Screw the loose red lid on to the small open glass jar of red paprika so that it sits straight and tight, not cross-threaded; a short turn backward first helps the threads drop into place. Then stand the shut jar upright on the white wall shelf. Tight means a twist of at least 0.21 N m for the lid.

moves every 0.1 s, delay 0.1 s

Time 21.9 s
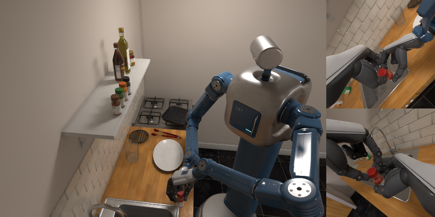C534 R522795442512543410401500486036t523537676i534594678m509595678r486561580l469559572e561769611 L522780443494599485592500461029t521461677i534411678m509410678r486439579l469441572e620674362

L500500499507499495500
L501499500503500498500
L502498500
hold
L502499500500498500500
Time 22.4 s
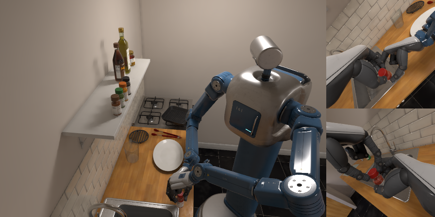C534 R521796442512543410401500486036t522537676i534594678m509595678r486561580l469559572e561769612 L522781442502600495592496462029t521461677i534411678m509410678r486439579l469441572e620670362

L502500501500490500500
L501500500499480501500e501522501
L501500500499470502500
L501500500498463502500
L502500501498460502500e483532514
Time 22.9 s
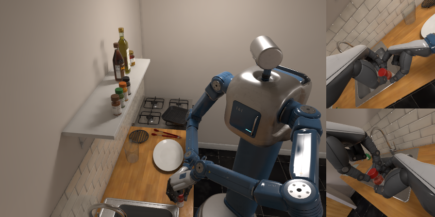C534 R521796442512543410401500486036t522537676i534594678m509595678r486561580l469559572e561769612 L522781442502600495599497486029t521461677i534411678m509410678r486439579l469441572e621678362

L501500502498459502500
L500500501497459502500e470527524
L501501501497460501500
L501500501497466501500e470521526
L501501501497473500500
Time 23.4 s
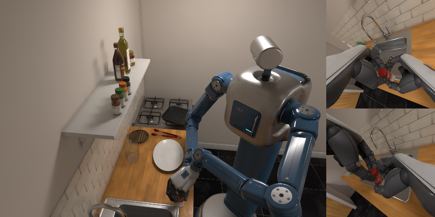C534 R522796442512543410401500486036t522537676i534594678m509595678r486561580l469559572e561769611 L522781442502600496584501555029t521461677i534411678m508410678r486439579l469441572e611694370

L501501501498483499500
L501502500498490499500
L502503499498493500500
R502499500500499500500 L503503500499495500500
R501498500499496500500 L502501500500506499500
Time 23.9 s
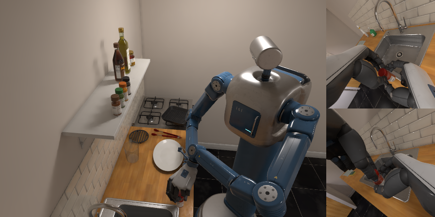C534 R521796443512543410401500486036t522537676i534594678m509595678r486561580l469559572e561769612 L522783442503600495563502577029t521461677i534411678m508410678r486439579l469441572e604700377

R499498499499491500500 L501500500500519499500e510485487
R498498499499486501500 L501500500501533499500
R497498499500483501500 L501500500502543498500e530471471
R497498500500482501500 L503500500502549498500e534468470
R497497500499481501500 L503498500503551499500
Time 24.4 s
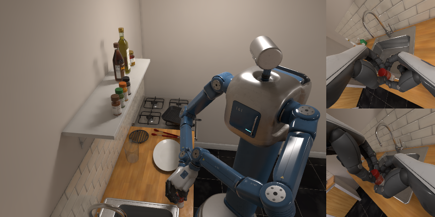C534 R521796442527542413405499470035t522538676i534594678m509595678r486561580l469559572e546761614 L522783442504600493588500548029t521461677i534411678m508410677r486439579l469441572e610693371

R498497500499482501500 L504499500504548499500e526465479
R497496500500483502500 L503498500504545499500e514460487
R497497501501486502500 L502498501504537499500
R497497501500489501500 L501498500504528500500
R499498501500492500500 L502498501503522500500
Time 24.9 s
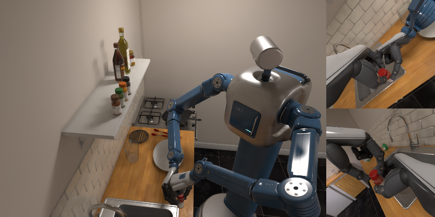C534 R521796442550542424417497444035t522537676i534593678m509595678r486561580l469559572e522745612 L522784442503600493595495470029t521461677i534411678m508410678r486439579l469441572e618673363

R500498500500492500500 L503498501502520499500e484462509
R500497500501492501500 L503498501502520499500
R499498500501494501500 L502498500502519499500
R499499500501496501500 L501499500502516499500e481473515
R500498500500497500500 L501499500501513499500t503468490i496517494m500515494
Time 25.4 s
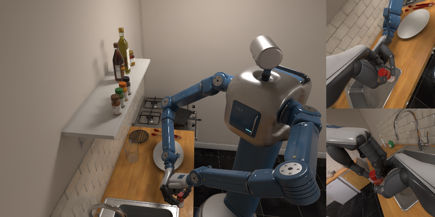C534 R521796442559542431425496434036t522537676i534593678m509595678r486561580l469559572e511736608 L523783442502600494577495437029t521461677i534411678m508410678r486439579l469441572e611655368

R501498500500497500500 L503499500500512499500e507521493
R502498499500497500500 L504499500500513500500
R502499499500497501500 L504500500501513499500e517546486
R501499500500497501500 L503499499501513499500e514547490
L502499500501514499500e512545493
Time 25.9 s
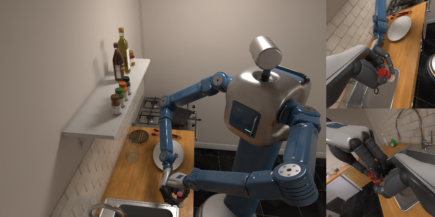C534 R521796442562542434429496430035t522537676i534593678m509595678r486561580l469559572e508734606 L522783442501600494561495421029t521461677i533411678m509411678r486439579l469441572e613661366

R500498501500498500500 L502499500501520499500e511554497
L503500500501527499500e506561503
L503500499501532498500
L503500499501537498500
L501500499501542497500
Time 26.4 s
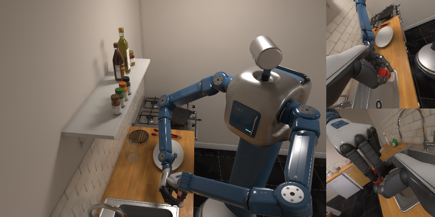C534 R521796442564542436430496428036t522537676i534593678m509595678r486561580l469559572e506732605 L523783442501600496525496403029t521461677i533411678m509410678r486439579l469441572e617685365

R500499501 L501500500500546497500e457512532
L501500500499548497500
L501499500499543497500e455499536
L502499500499534497500
L502499499498521498500
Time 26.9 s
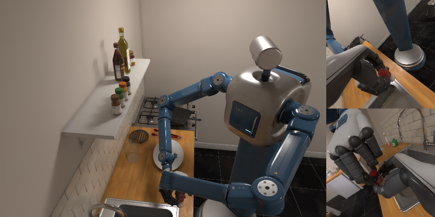C534 R521796442564542436431496428036t522537676i534593678m509595678r486561580l469559572e506732605 L523784442501600498450499414029t521461677i533411678m509411677r486439579l469441572e600691378

R502499499
L502499498498502499500
L502499499
hold
Ri497485496 L502499500499505500500
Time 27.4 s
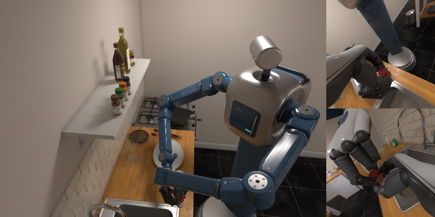C534 R521796442564542436430496428036t522537676i534593678m509594677r486561580l469559572e506732605 L523784442502600497434499425029t521461677i533411678m509411677r486439579l469441572e594691383

L502499500500514499500
L502499500500524499500e477497522
L502499500500532499500
R500498501 L502499500500536499500
L502499500500538498500e474494529
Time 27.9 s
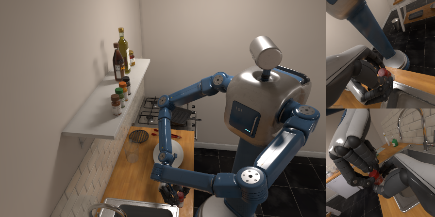C534 R521796442564542436430496428036t522537676i533593678m509594677r486561580l469559572e506732605 L523784442502600497415500448029t521461677i533411678m509411677r486439579l469441572e588689389

L502499500499538498500
R502498500 L502499500499538498500
L502500500499534498500t499468490m500513495e484492521
Rt500530491i498485495m499487495 L502500500499528498500
L502499499499519499500
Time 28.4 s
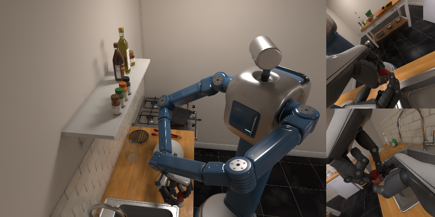C534 R521796442564542435430496429036t524536676i533593678m509593677r486561580l469559572e506732605 L523784442503600497400503509029t525461677i533411678m509413677r486439579l469441572e579685399

Lt495467490i498518494m500511496
hold
R502499500500499500500t498531491m500489497
Lt497470491i498517494m500510496
Lt497485496i499508497m500505498
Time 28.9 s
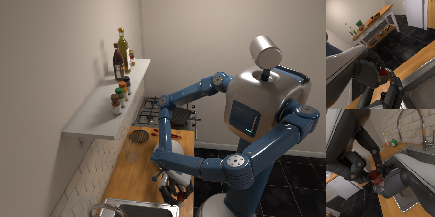C534 R521796442563542435430496429035t525536677i532593677m508592676r486561580l469559572e507732605 L523784442503600496403504525028t525461677i533411678m509413677r486439579l469441572e578684400

Rt497531491 L502499500t499500500i499500500m500501500
Lt500501500i500499500m500499500
Lt499500500
Lt499500500i500499500m500499500
L501499499500501500500t499500500i500498500m500499500
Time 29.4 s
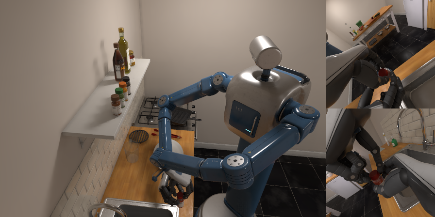C534 R521796442564542435430496429036t522537676i533593678m508594677r486561580l469559572e506732605 L523784442503600496403504525033t527464678i533409678m508411677r486439579l469441572e578684401

Lt498504499i500494500m500494500r500501501l500501501
L502499500t496506499i500492500m501488500r500502506l501502505
Rm500485494 Lt496506499i500493500m501488500r500502505l501502504
Lt497501500i500496500m500494500r500502509l501502507
hold
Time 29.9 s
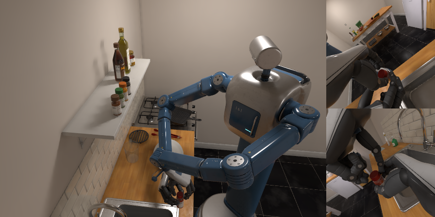C534 R521796442564542436430496428036t519537676i533593678m509595678r486561580l469559572e506731605 L523784442503600496404504526049t523470677i533401678m509399678r486441584l469443576e578684401

Li500498500r500501506l500500504
L502494500500499500500t500503500i500495500m500497500l501500502
L501486500500498500500t500507500i500492500m500493500r500500503l501500502
Rt504530491i499486496 L504474499500496501500t500507500i500493500m500492500l501500502e502486494
L510465496501494501500t500505500l500500502e507481486
